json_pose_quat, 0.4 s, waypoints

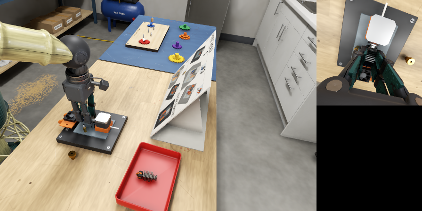R 627 124 70, 0 0 -100, 22 -98 0, 21. Camera 1025 -255 573, -26 71 -65, 91 41 8
{"arm": {"position": [0.627, 0.124, 0.070], "rotation": [0.001, 0.994, 0.111, 0.000], "gripper": 0.021}}

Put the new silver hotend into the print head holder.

{"arm": {"position": [0.628, 0.124, 0.065], "gripper": 0.012}}
